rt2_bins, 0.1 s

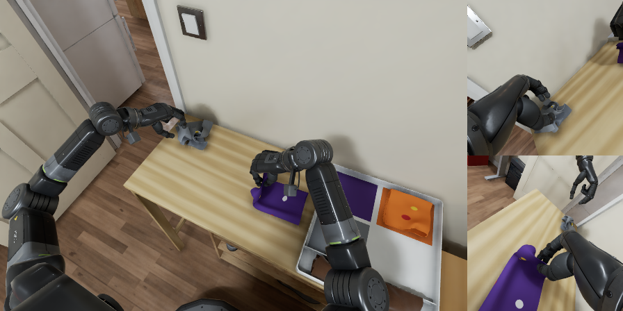R 553 17 926, 0 6 -100, -5 100 6, 3, tips 16 33 125, 24 51 126, 7 53 126, -10 43 56, -22 42 51. L 572 333 993, 29 -20 -94, -88 34 -34, 33, tips 15 -23 124, 24 -71 125, 6 -71 125, -10 -40 66, -21 -39 59. Base. Camera 182 -123 1613, 50 31 -81, 47 -88 -5

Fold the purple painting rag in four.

0 128 128 128 130 128 128 255 128 128 128 128 128 128 128 128 128 128 128 128 128 128 128 128 128 128 128 128 128 168 128 128 128 128 128 128 128 128 128 128 128 128 128 128 128 128 128 128
